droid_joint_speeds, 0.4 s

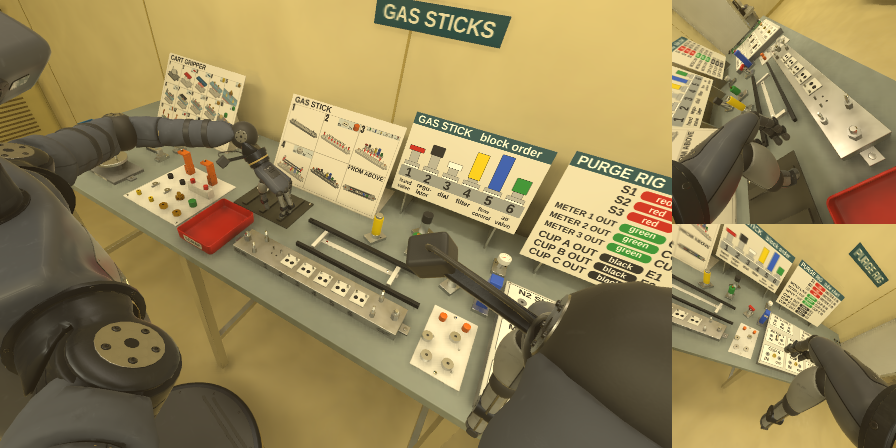R joints 50 122 -26 110 117 -71 4, 351 -492 1207, 0 0 -100, 100 0 0, 96, tips 15 -12 123, 21 106 124, 4 106 125, -13 107 122, -28 104 102. L joints 71 49 -75 94 99 -60 -38, 540 158 912, 0 0 -100, -25 97 0, 46, tips 15 -16 124, 24 -77 126, 6 -77 125, -10 -41 65, -22 -40 59. Torso joints 677. Base. Camera 117 -455 1520, 56 49 -66, 71 -70 8

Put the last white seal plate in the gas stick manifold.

[0.00, 0.00, 0.00, 0.00, 0.00, 0.00, 0.00, 0.00, 0.000, 0.000, 0.000, 0.000, 0.000, 0.000, 0.000, 0.000, 0.000, 0.000, 0.000, 0.000, 0.000, 0.000, 0.000, -0.03, 0.05, 0.09, -0.70, 0.35, -0.25, -0.81, 0.52, 0.000, 0.000, 0.000, 0.000, 0.000, 0.000, 0.000, 0.000, 0.000, 0.000, 0.000, 0.000, 0.000, 0.000, 0.000, -0.001, 0.000, 0.000, 0.000]
